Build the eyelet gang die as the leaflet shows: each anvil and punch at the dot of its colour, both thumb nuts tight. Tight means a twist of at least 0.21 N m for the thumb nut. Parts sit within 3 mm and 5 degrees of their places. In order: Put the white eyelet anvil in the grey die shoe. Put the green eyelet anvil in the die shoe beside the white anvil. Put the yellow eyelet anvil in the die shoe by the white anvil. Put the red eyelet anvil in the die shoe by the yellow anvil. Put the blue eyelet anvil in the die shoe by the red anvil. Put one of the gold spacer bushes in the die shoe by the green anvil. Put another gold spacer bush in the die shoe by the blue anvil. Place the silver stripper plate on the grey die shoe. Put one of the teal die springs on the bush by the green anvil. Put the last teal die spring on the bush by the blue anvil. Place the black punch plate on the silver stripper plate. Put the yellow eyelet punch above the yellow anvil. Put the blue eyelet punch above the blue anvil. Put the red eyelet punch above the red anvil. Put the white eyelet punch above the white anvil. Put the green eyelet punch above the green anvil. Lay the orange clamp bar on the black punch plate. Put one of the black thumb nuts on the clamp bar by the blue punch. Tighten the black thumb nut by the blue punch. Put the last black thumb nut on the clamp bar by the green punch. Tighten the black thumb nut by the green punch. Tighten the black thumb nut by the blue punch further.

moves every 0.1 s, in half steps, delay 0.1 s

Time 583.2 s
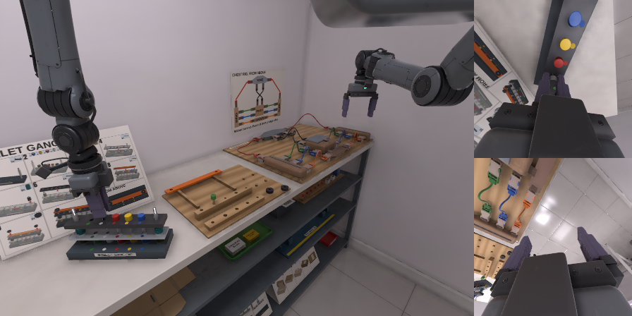C524 R623561491500600499600500493094e625521401 L406595376500600502512502401016e419451369

L502516500
L502516500
L502514500
L502510500
hold
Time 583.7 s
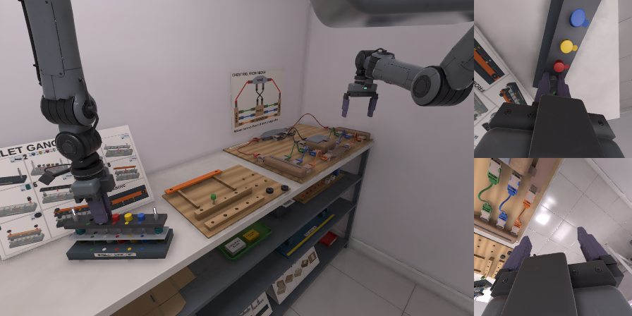C524 R623561491500600499600500493094e625521401 L406599376499600502512502401016e419455369

hold
L502502500500500500516
hold
hold
hold
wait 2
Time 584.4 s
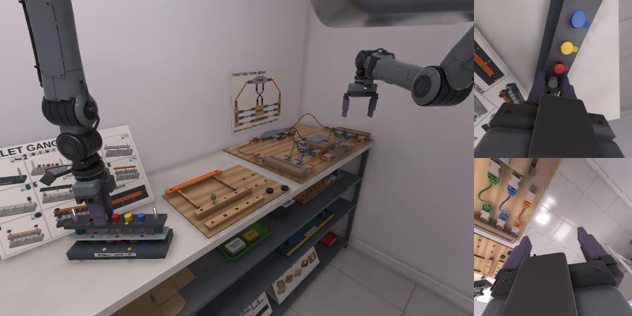C524 R623561491500600499600500493094e625521401 L406600376499600502512502401032e420455369

hold
hold
L500480500
L500460502
L507438507
L521432512
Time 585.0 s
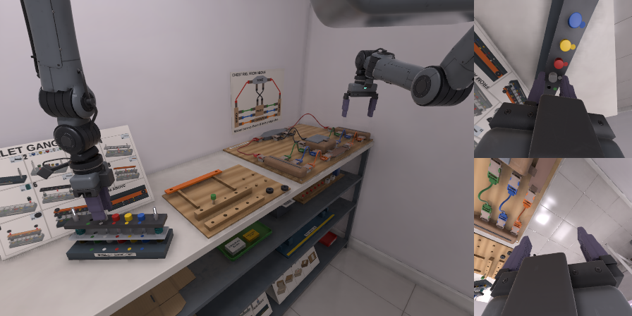C524 R623561491500600499600500493094e625521401 L407592377499600502512502401032e420447369

L544456524
L569490534
L582508540
L580512541
L576510543
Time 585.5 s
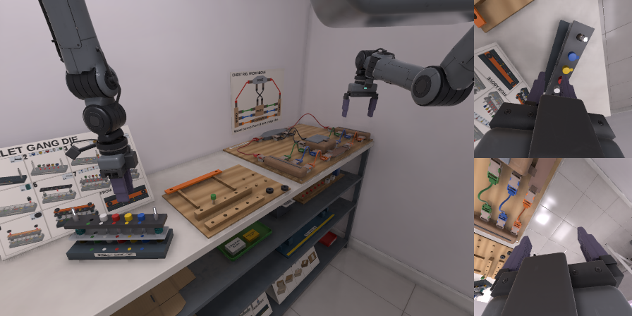C524 R623561491500600499600500493094e625521401 L422587385499600502512502401032e420442369

L579510545
L578510543498500500500
L580512541
L578510541
L576510539
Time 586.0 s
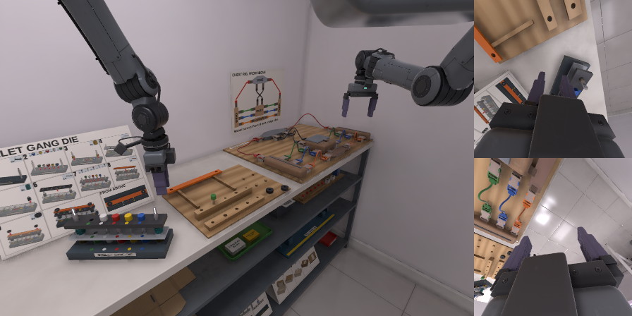C524 R623561491500600499600500493094e625521401 L444590396499600501512501401032e420451371

L578510541
L580510543
L580510543
L576514541e519564530
L568526538
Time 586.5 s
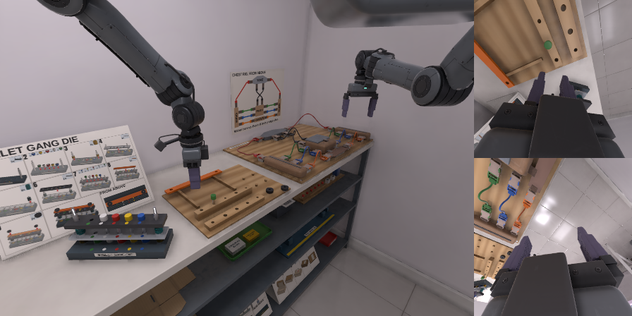C524 R623561491500600499600500493094e625521401 L466593408499600501512501401032e422468375

L558540535
L536550517498500498500
L511552505
L498542498
L500530496
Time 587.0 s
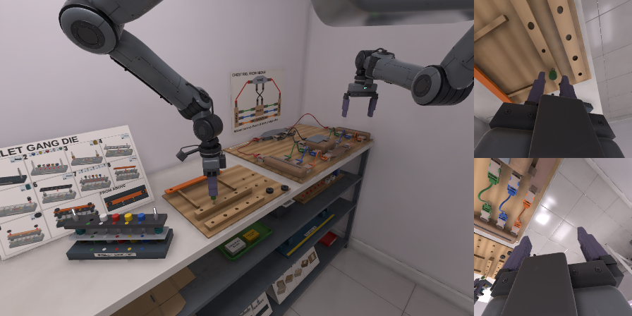C524 R623561491500600499600500493094e625521401 L476604413500600500512500401032e428484381

L500522500
L498518500
L500510500
L500504500
hold
